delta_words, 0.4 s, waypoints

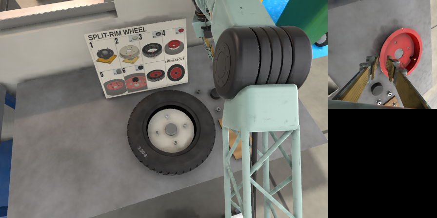R 278 689 612, 41 90 -11, 88 -43 -22, 28. Base. Camera 1575, 1 91 42, 100 -1 0

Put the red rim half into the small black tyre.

R right 22 down 49 tipaway 1 cw 1 B500500500
